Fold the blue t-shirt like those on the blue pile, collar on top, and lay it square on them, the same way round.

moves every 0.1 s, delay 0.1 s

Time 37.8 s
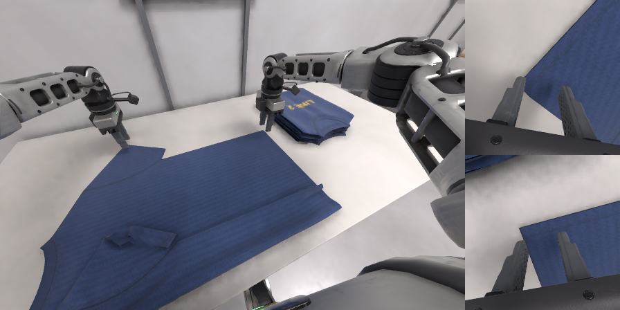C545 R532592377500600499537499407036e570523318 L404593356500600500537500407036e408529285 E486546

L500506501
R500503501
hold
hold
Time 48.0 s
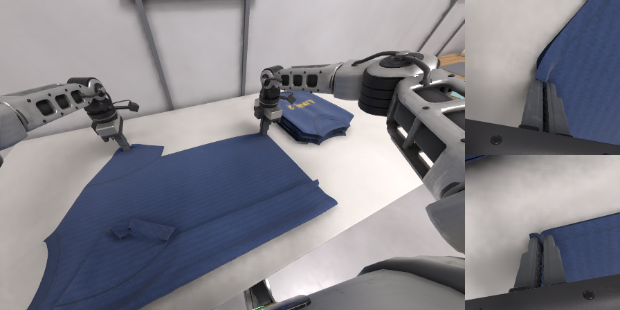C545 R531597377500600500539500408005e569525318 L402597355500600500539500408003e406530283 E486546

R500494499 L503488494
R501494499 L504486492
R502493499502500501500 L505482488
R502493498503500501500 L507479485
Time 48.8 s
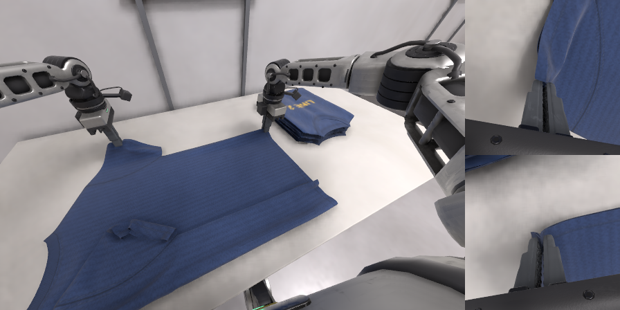C545 R532592376497600506539506408005e576521316 L407581344500600500539501408003e393517272 E486546

R502495499504500501500 L511477478500500500500
R503495499504500502500 L511479479501500500500
R503495498504500502500 L511481479501500500500
R502495498505500502500 L510482480501500501500
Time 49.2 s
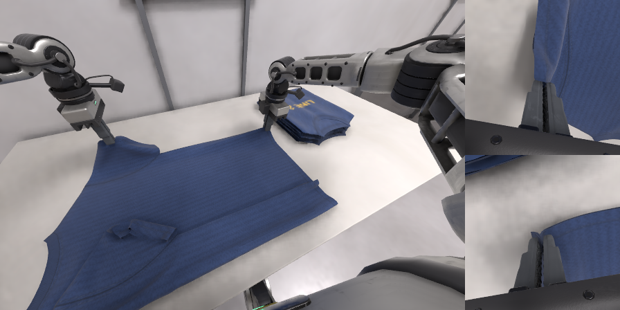C545 R534590375495599511539512409005e581520314 L412571334499600502539502408003e387511265 E486546

R502496498504500502500 L509485482501500501500
R502497498503500502500 L508487484501500500500
R502497499503500501500 L507489486501500500500
R501498499503500501500 L506490488
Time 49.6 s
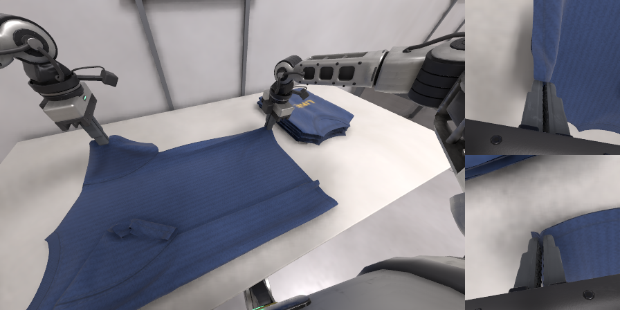C545 R534588374492598517538519410005e585519312 L416564327498600504539504408003e384508259 E486546

R501499499
L501498498500500500500
L500500500
hold
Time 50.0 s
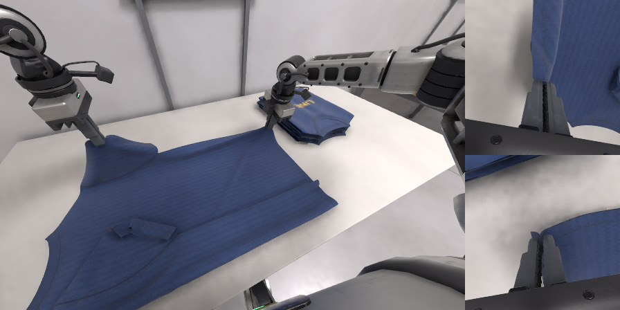C545 R535587374492598519538521410005e587519311 L417562324498600505539505408003e384508258 E486546

hold
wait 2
B498500500
B490500500
B475500500
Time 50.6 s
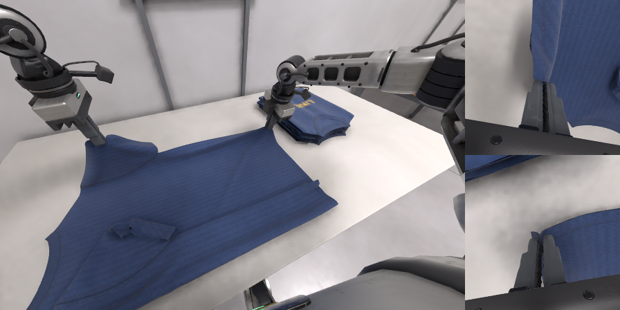C545 R535588374492598519538521410005e587519310 L417562324498600504539505408003e384508257 E486546

B460500501
B452500501
B454500500
R500500501 B464500500
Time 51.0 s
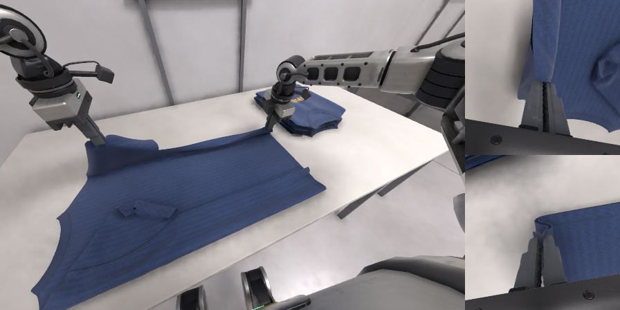C545 R535587374492598519538521410005e587519309 L417562324498600505539505408003e384508256 E486546

B481500500
hold
hold
hold
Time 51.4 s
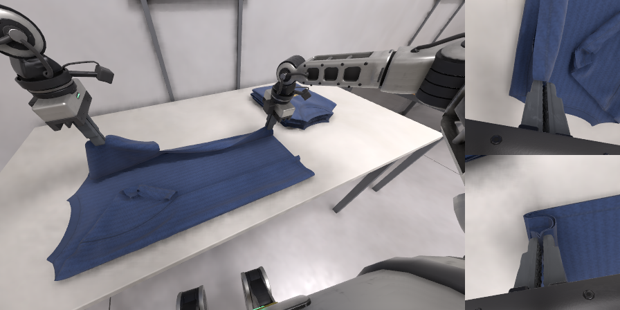C545 R535587374492598519538521410005e586519311 L417562324498600505539505408003e384508258 E486546

hold
hold
hold
hold
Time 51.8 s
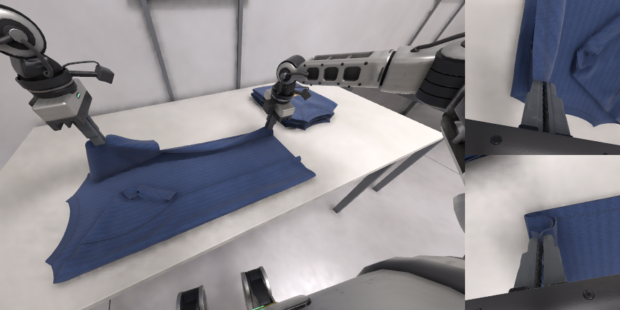C545 R535587374492598519538521410005e586519311 L417562324498600505539505408003e384508258 E486546

hold
hold
hold
hold
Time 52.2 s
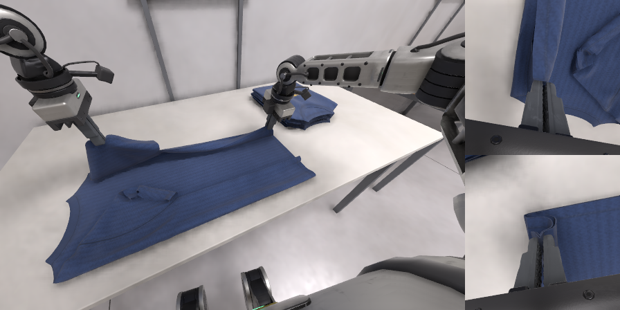C545 R535587374492598519538521410005e586519311 L417562324498600505539505408003e384508258 E486546

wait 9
R501501500501500501500 L502503496
R501501500503500501500 L505506491501500501500
R501502499504500501500 L506509488502500501500
R501502499505500502500 L507510487503500501500
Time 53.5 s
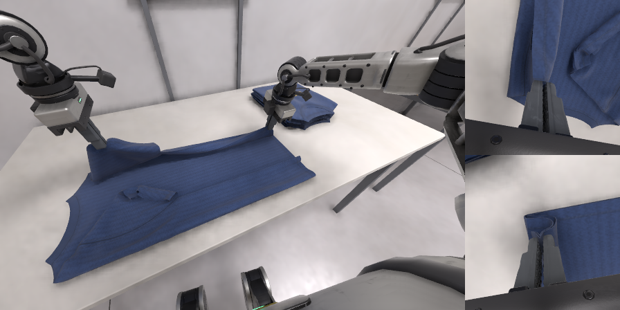C545 R535588374491597522538524411005e588519310 L419565321497600506539507408003e382508256 E486546

R503503500505500502500 L508512486
R502503499505500502500 L509513484502501501500
R502503499506500503500 L509515483503501501500
R502503499506500503500 L509516482503500501500
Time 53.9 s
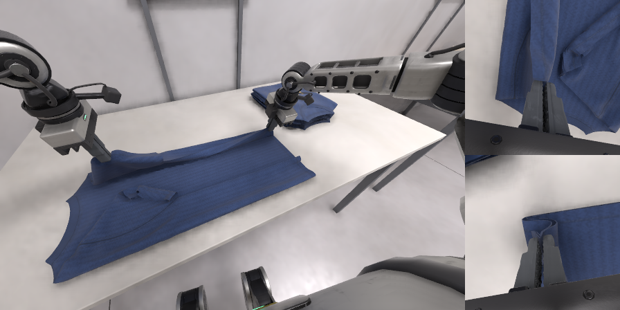C545 R536589373487594530537533413005e593520308 L422570314496599511538511408003e380511252 E486546

R503504498506501503500 L510517481502500501500
R502505498507500503500 L510518480502500501500
R502504498508500503500 L510519480502500501500
R503504498507500503500 L510519481502500501500
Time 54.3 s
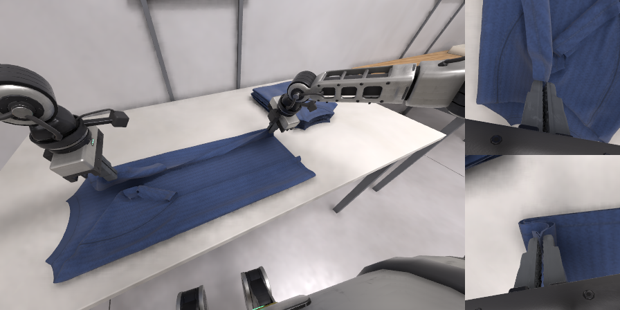C545 R537591373483590540535543417005e597521304 L427578306494599514538515409003e378513250 E486546

R502504498506500503500 L509518483502500501500e498502497
R502505498506500503500 L509517484502500500500
R501504498506500502500 L507516486
R501504499505500502500 L506516487501500501500
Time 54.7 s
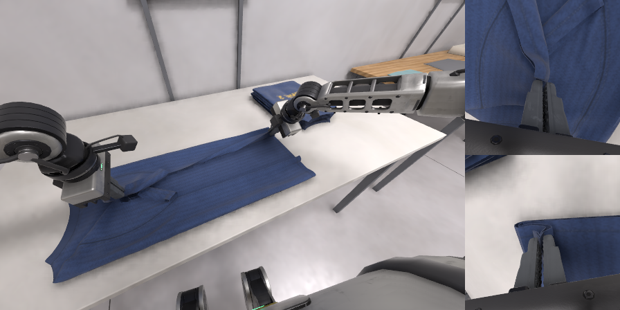C545 R537593372480585548533552421005e601523301 L430586299493598517538518409003e377515249 E486546

R501503499504500502500 L505514488
R501503498504500502500 L505512490501500500500
R500502499503500502500 L504511491501500500500
R500502499503500501500 L504509493
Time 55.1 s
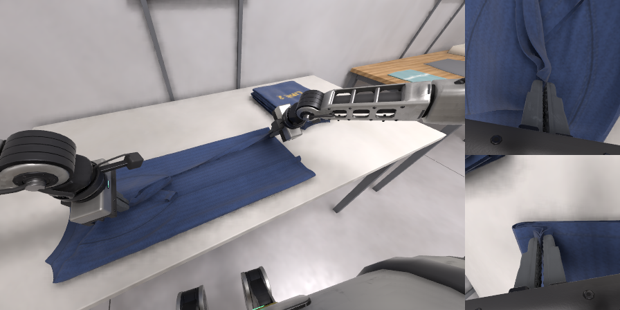C545 R538594371478582553531557424005e603525300 L432591294492598519538520410003e377518249 E486546

L502505496
hold
hold
hold
hold
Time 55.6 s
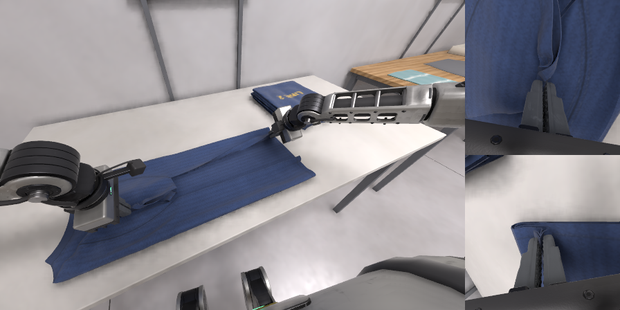C545 R538594371477581554531559425005e604525299 L433592293492598519538520410003e377518249 E486546

R500500501 L500500500501500500500
hold
hold
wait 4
R501500499499500500504 L501500498499500500515
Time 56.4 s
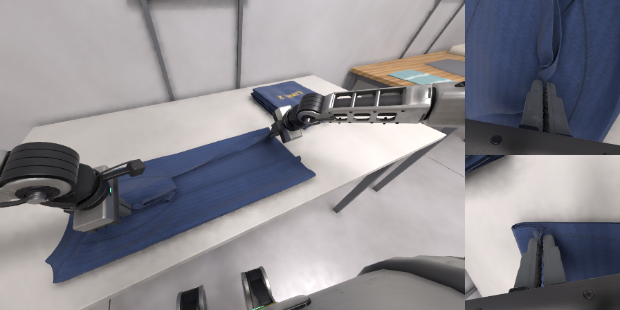C545 R538594371478581554531559425005e604525299 L433593293492598519538521410003e376518249 E486546

R501499498499500500512 L502500497497500499514
R502499496498500499500 L502499496496500499500
R502498495498500499511 L502499495497500499511
R503498494498500499500 L503499494496500498500
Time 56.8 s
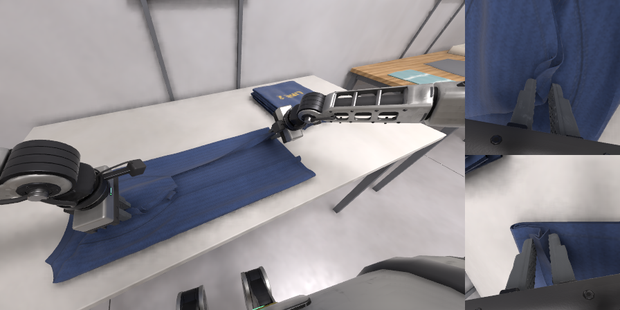C545 R538594370478582552532557424028e604525299 L434592292493599515538517409017e377518249 E486546

R503498493497500499508 L503500493495500498510
R504498492494500498500e499493500 L503500492495500498500
R505497490493500497508 L504499491495500497509
R505494489492500496500 L504496490494500497500
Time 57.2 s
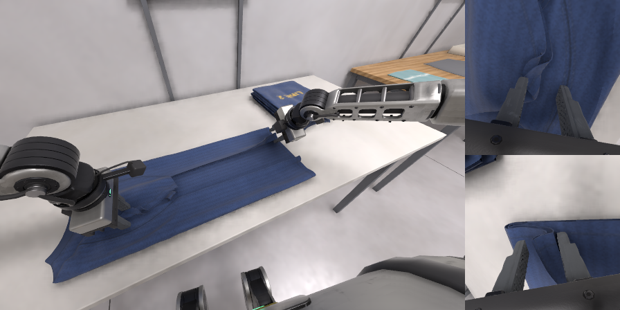C545 R540592367480586547533551421044e605522298 L435592288496600508539509408045e376518249 E486546

R504493488491500496500 L504494491494500498500
R503489489489500495500 L505491493495500498500
R502486489487500495500 L507487496496500498500
R500481490487500495500 L509481499496500499500e505488507
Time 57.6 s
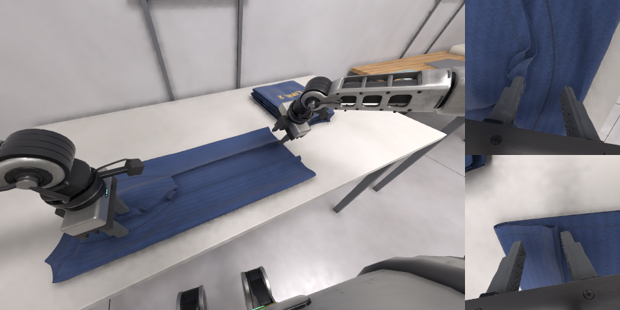C545 R542588362486593534536537414044e603519299 L437589285500600501539501408044e377517249 E486546

R498478491487500494500 L510477503497500499500e506485508
R495473492488500494500 L512474506e508484509
R492471493488500495500 L513472509500500500500
R491470493489500496500 L513470511501500501500
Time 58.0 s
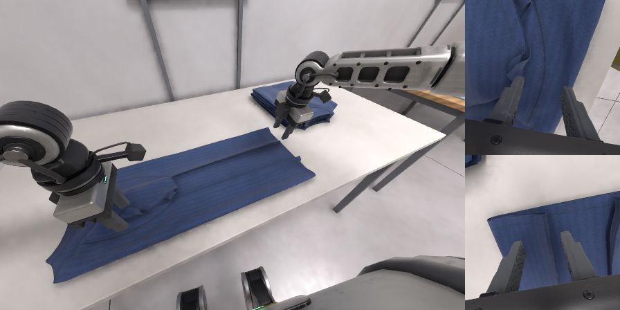C545 R540578358494599516538517409044e597513303 L442579287501600497539497408044e380510253 E486546

R491471494491500496500 L513471512502500501500
R492474495492500496500 L512474511
R493478496493500497500 L511478510501500500500
R496487498 L506487506
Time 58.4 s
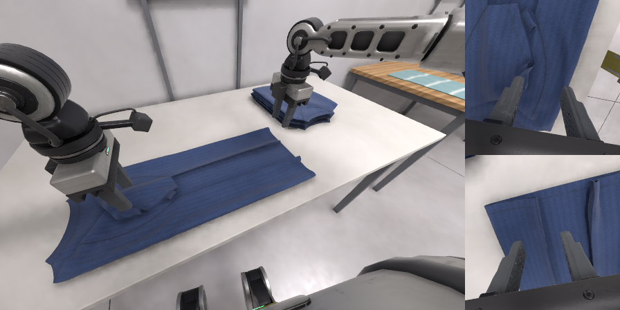C545 R537566355499600502539502408044e590508306 L447567291500600499539500408044e385504257 E486546

hold
L500500500
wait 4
L499500501
hold
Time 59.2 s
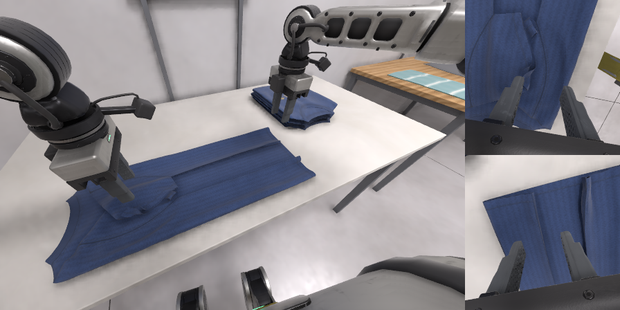C545 R536564355500600500539500408044e590508307 L448564292500600500539500408044e385504258 E486546

hold
hold
B501500501
B501500506
B500500512
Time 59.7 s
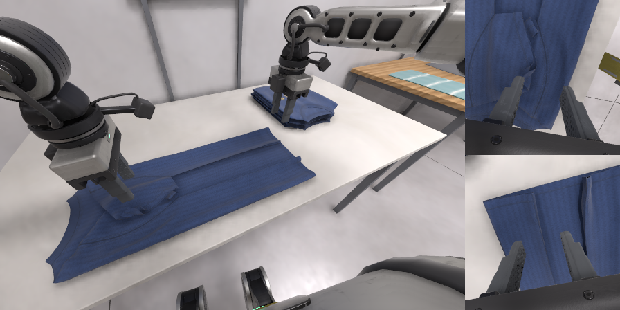C545 R536564355500600500539500408044e590508306 L448564293500600500539500408044e385504258 E486546

B499500518
B500500524
R499500500 B500500531
B500500537
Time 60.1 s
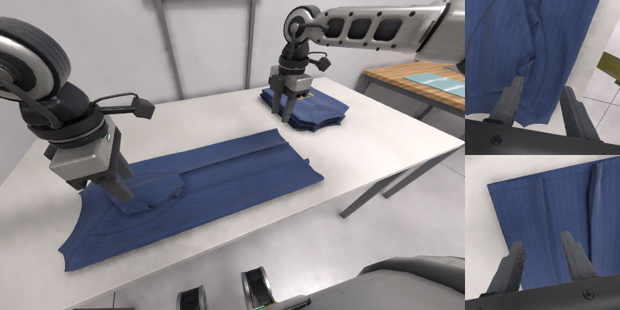C545 R536564355500600500539500408044e589508306 L448564293500600500539500408044e385504258 E486546

B500500542
R499499500 L500500499 B500500547
B500500552
R499500500 B500500557
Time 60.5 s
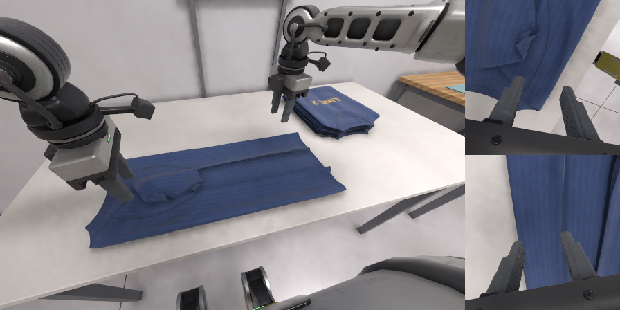C545 R535564355500600500539500408044e589508307 L448564292500600500539500408044e385504258 E486546

B500500562
L499500500 B500500566
B500500570
B500500573
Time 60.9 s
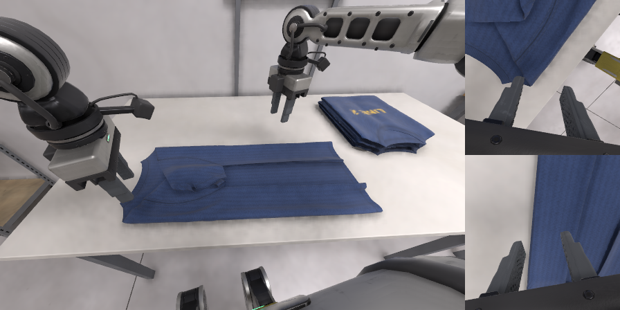C545 R535564355500600500539500408044e589508307 L448564292500600500539500408044e385504257 E486546

B500500577
B500500579
B500500581
B500500583
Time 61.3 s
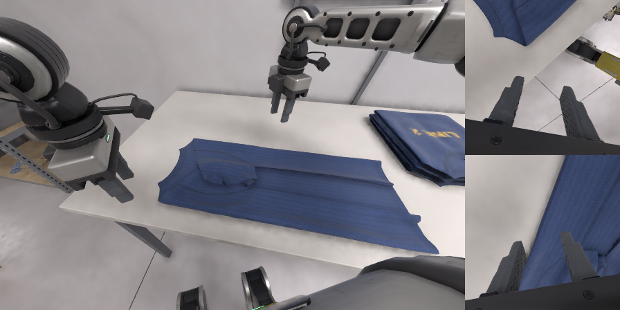C545 R535564355500600500539500408044e589508307 L448564292500600500539500408044e385504257 E486546

B500500584
R499500500 B500500585
B500500585
B500500585
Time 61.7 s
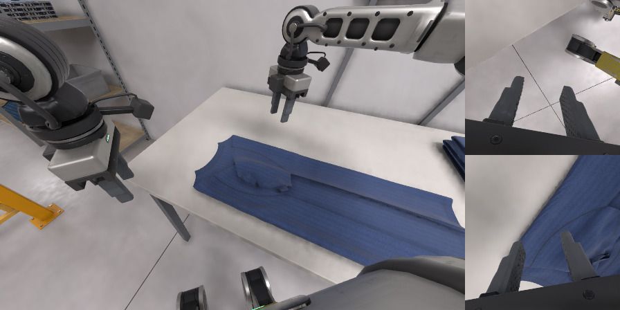C545 R535564355500600500539500408044e589508307 L448564292500600500539500408044e385504257 E486546

B500500585
B500500584
B500500582
B500500580
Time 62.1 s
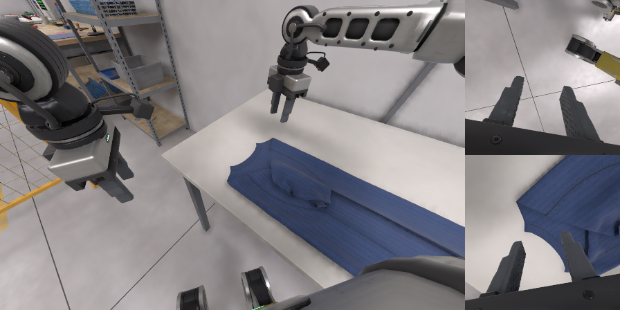C545 R535564355500600500539500408044e589508307 L448564292500600500539500408044e385504257 E486546

B500500577
B500500574
B500500571
B500500568
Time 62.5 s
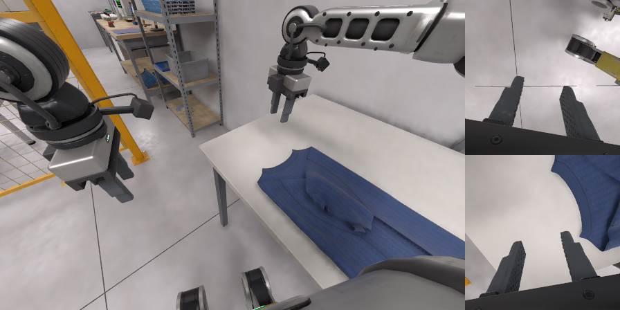C545 R535564355500600500539500408044e589508307 L448564292500600500539500408044e385504257 E486546

R501500500 B500500564
B500500559
B500500554
B500500550
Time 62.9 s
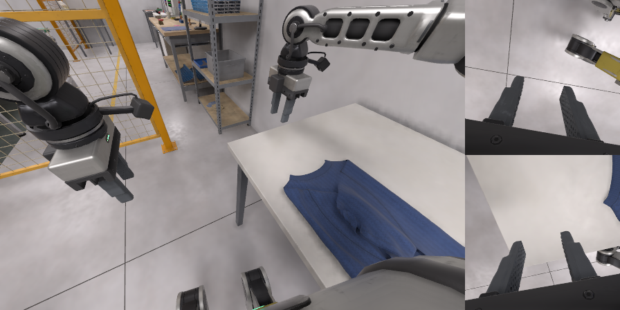C545 R535564355500600500539500408044e589508307 L448564292500600500539500408044e385504257 E486546

B500500545
L501500500 B500500539
B500500532
R501500500 B500500526
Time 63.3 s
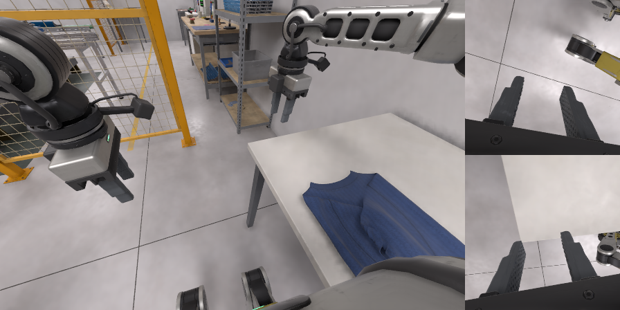C545 R535564355500600500539500408044e589508307 L448564292500600500539500408044e385504258 E486546

B500500521
B500500515
R501500499 L500500501 B500500508
hold
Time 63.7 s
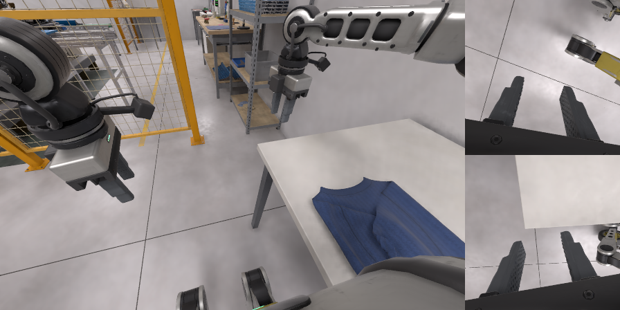C545 R536564355500600500539500408044e590508307 L448564293500600500539500408044e385504258 E486546

hold
hold
hold
B499500500
B493500500
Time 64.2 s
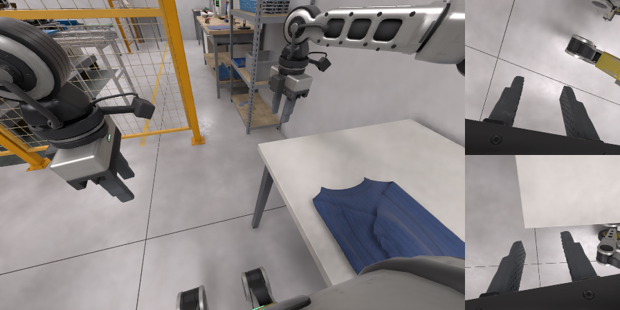C545 R536564355500600500539500408044e590508306 L448564293500600500539500408044e385504258 E486546

B484500500
B474500500
B465500500
B456500500
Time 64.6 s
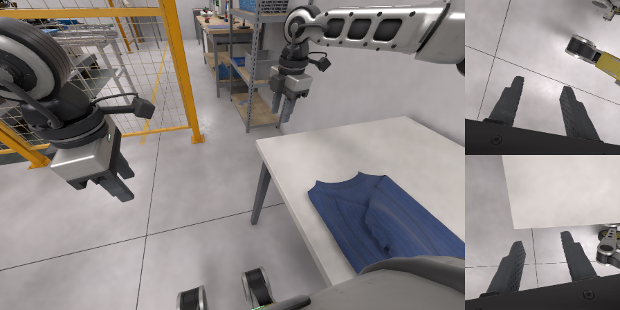C545 R536564355500600500539500408044e590508306 L448564293500600500539500408044e385504257 E486546

B449500499
B443500499
B439500500
B435500500
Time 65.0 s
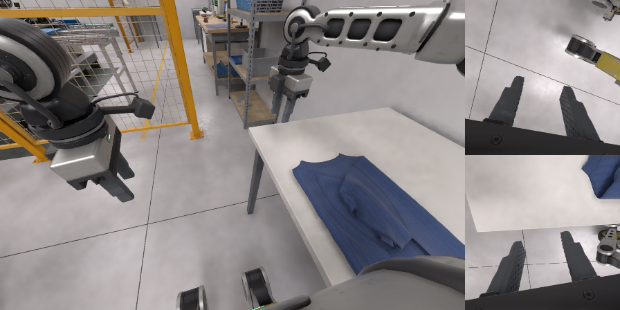C545 R536564355500600500539500408044e590508306 L448564293500600500539500408044e385504258 E486546

B432500499
B431500499
B432500500
B433500500
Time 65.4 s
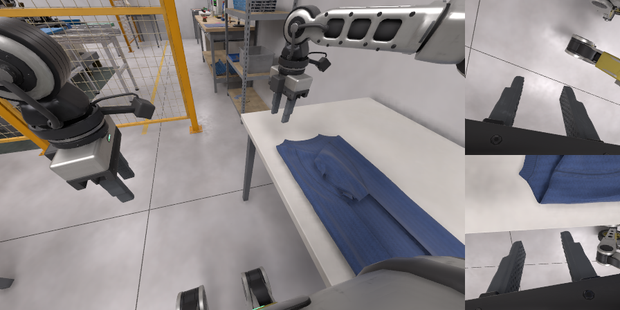C545 R536564355500600500539500408044e590508307 L448564293500600500539500408044e385504258 E486546

B436500500
B440500499
B446500499
B452500500
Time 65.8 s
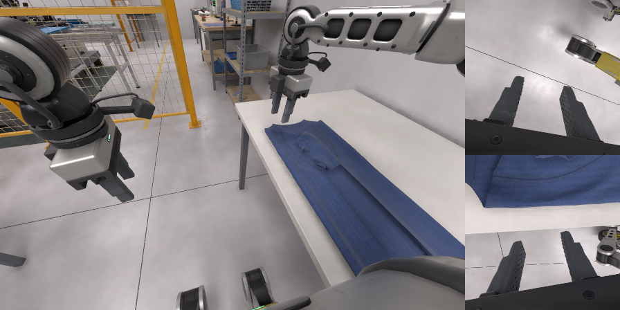C545 R536564355500600500539500408044e590508307 L448564293500600500539500408044e385504258 E486546

B460500500
B468500500
B477500500
B487500500
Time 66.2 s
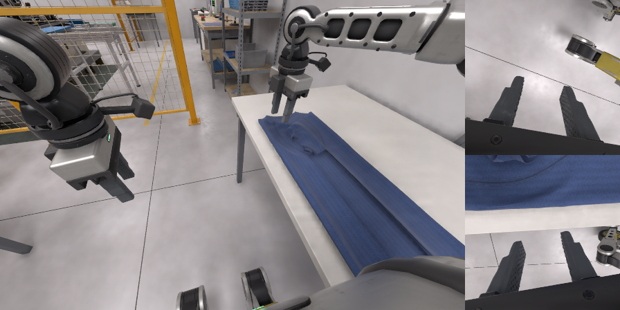C545 R536564355500600500539500408044e590508307 L448564293500600500539500408044e385504258 E486546

B495500499
B500500494
B501500485
B500500475
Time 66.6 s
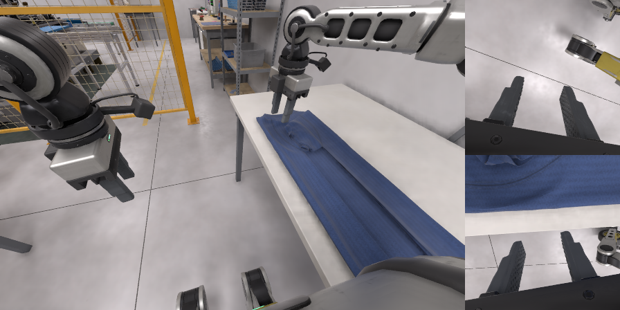C545 R536564355500600500539500408044e590508306 L448564293500600500539500408044e385504258 E486546

R501500500 B499500466
L501500500 B499500458
R501500500 B500500450
B500500443
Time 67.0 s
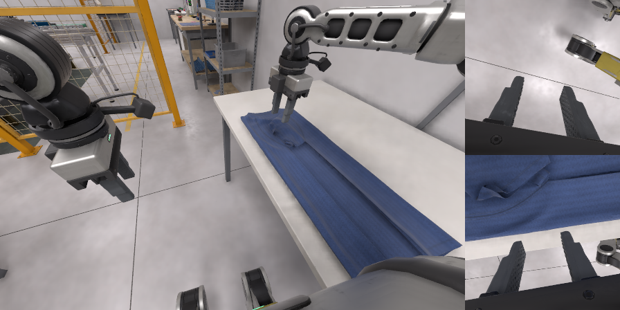C545 R536564355500600500539500408044e590508306 L448564293500600500539500408044e385504258 E486546

R501500500 B500500436
B500500431
B500500426
B500500423
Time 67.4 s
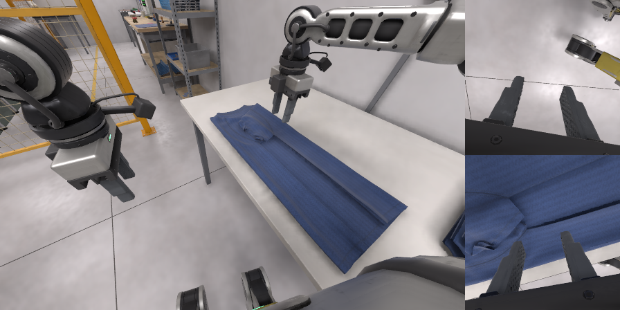C545 R536564355500600500539500408044e590508306 L448564293500600500539500408044e385504258 E486546

B500500420
R501500499 B500500419
B500500419
R500500500 B500500420
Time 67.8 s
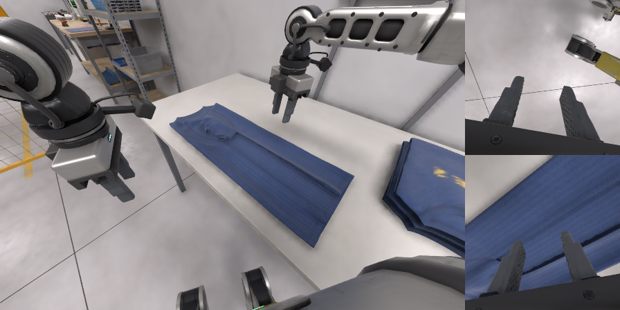C545 R537564355500600500539500408044e590508306 L448564293500600500539500408044e385504258 E486546

L500500501 B500500422
B500500425
L500500500 B500500429
B500500434
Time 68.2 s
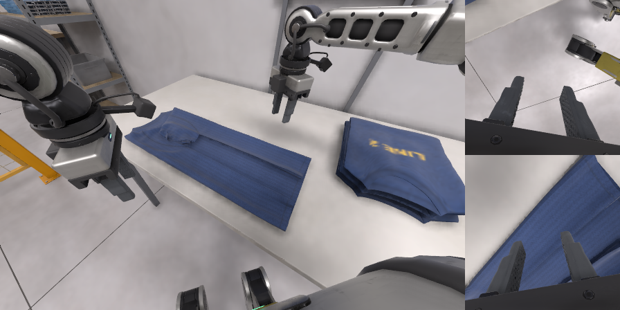C545 R536564355500600500539500408044e590508306 L448564293500600500539500408044e385504258 E486546

B500500440
B500500447
R499500500 B500500454
B500500463
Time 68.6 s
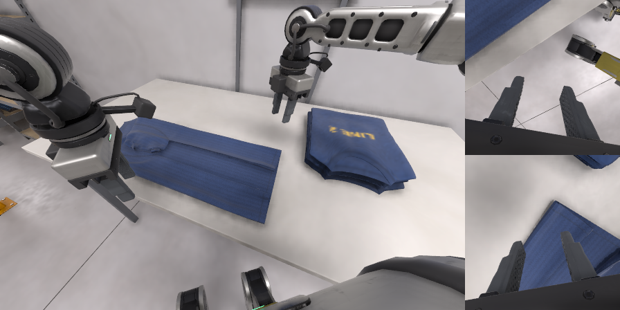C545 R536564355500600500539500408044e590508306 L448564293500600500539500408044e385504258 E486546

B500500472
L499500499 B500500481
R499500500 B500500490
hold
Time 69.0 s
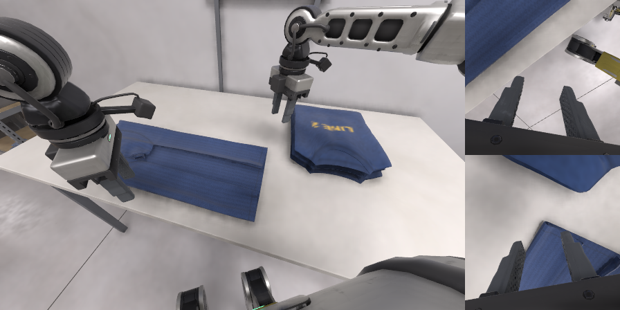C545 R536564355500600500539500408044e590508306 L448564293500600500539500408044e385504258 E486546

hold
hold
hold
R499501500500504500500 L506500500500499500500
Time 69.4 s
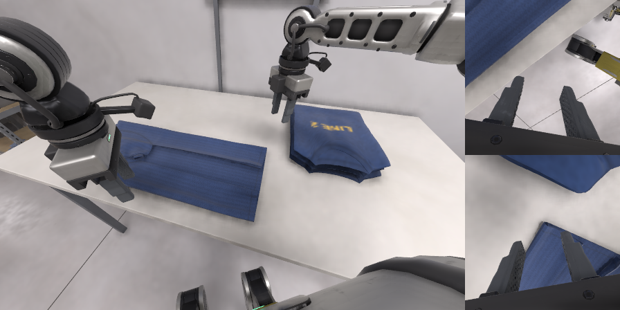C545 R536564355500600500539500408044e590508306 L448564293500600500539500408044e385504258 E486546

R497501499500508500500 L513501500500497500500
R496502499500510500500 L517501500500496500500
R496502499500511500500 L518501500500495500500
R496502499500512500500 L519502500500495500500
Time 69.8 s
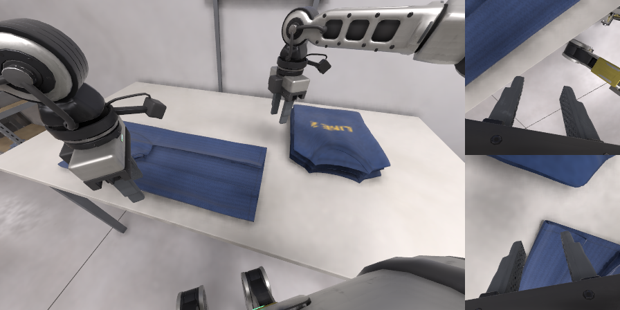C545 R535565355500600500525500403044e589508307 L454565293500600500544500410044e389502263 E486546

R496503499500513500500 L520502500500495500500
R496503498500514500500 L520502499500495500500
R495503498500514500500 L521502499500495499500
R495504499500515500500 L522503500500494499500
